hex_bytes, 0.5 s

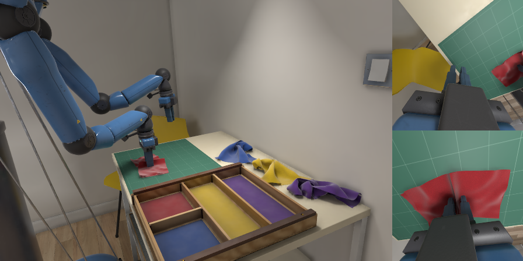R -237 479 1070, 0 100 0, 40 0 -92, 17. L -154 353 1322, 8 100 4, -36 6 -93, 12. Base. Camera 1286, -2 31 95, 100 7 0

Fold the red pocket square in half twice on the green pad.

7FC8087FF800800800F0B800800800800800800DF1800800800
